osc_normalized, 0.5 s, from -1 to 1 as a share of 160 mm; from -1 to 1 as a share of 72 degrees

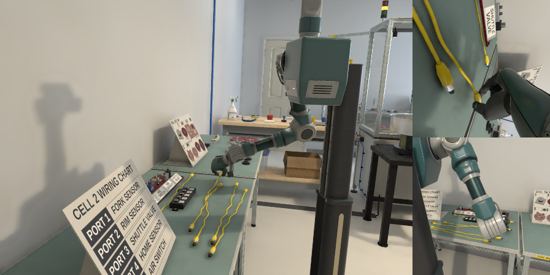R 300 -452 36, -23 -67 -71, 95 -31 -1, 2, tips 17 36 124, 17 60 125, 7 45 62, -10 42 56, -22 42 51. Base. Camera 459 1193 535, -5 -98 -18, -100 4 3

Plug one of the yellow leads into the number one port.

[0.009, 0.010, 0.023, 0.000, 0.000, 0.000, 1.00, 0.000, 0.000, 0.000, 0.000, 0.000, 0.000, 0.000, 0.000, 0.000, 0.000, 0.000, 0.000, 0.000, 0.000, 0.000, 0.000, 0.000, 0.000]
